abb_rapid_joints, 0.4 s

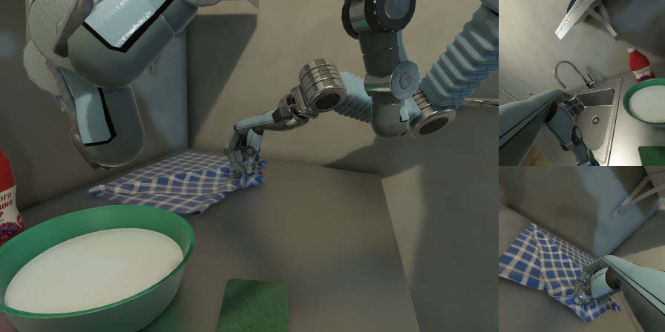R joints -20 38 14 123 -3 -87 70, 297 -528 962, 0 0 -100, 34 -94 0, 0, tips 16 78 127, 25 91 128, 6 91 128, -11 90 123, -28 93 106. L joints 57 11 -46 112 9 -112 64, 492 -83 1143, 0 0 -100, -100 0 0, 108, tips 16 -23 126, 25 -155 127, 7 -155 127, -11 -156 122, -28 -156 103. Torso joints 532. Camera 559 24 1157, -42 -86 -30, -90 43 5
T_ROB_R: MoveAbsJ [-20.3,37.9,13.8,122.7,-3.3,-87.5,70.1], vmax, fine, tool0;
T_ROB_R: g_MoveTo 0.0;
T_ROB_R: Set_thumb [15.7,77.8,126.8];
T_ROB_R: Set_index [24.6,91.2,127.7];
T_ROB_R: Set_middle [6.5,91.3,127.9];
T_ROB_R: Set_ring [-11.1,89.8,122.5];
T_ROB_R: Set_little [-27.9,92.9,106.5];
T_ROB_L: MoveAbsJ [57.2,10.8,-46.4,111.7,8.7,-112.5,63.8], vmax, fine, tool0;
T_ROB_L: g_MoveTo 108.0;
T_ROB_L: Set_thumb [16.1,-22.9,126.4];
T_ROB_L: Set_index [24.9,-155.2,127.3];
T_ROB_L: Set_middle [6.5,-155.1,127.3];
T_ROB_L: Set_ring [-11.4,-155.8,122.5];
T_ROB_L: Set_little [-28.0,-155.7,103.1];
Set_torso [531.9];

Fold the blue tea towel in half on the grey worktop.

T_ROB_R: MoveAbsJ [-15.9,45.9,23.7,118.6,6.8,-91.8,65.1], vmax, fine, tool0;
T_ROB_R: g_MoveTo 0.3;
T_ROB_R: Set_thumb [16.8,86.8,124.0];
T_ROB_R: Set_index [23.2,85.6,125.7];
T_ROB_R: Set_middle [6.5,87.4,126.8];
T_ROB_R: Set_ring [-11.1,89.7,122.6];
T_ROB_R: Set_little [-27.8,93.4,106.4];
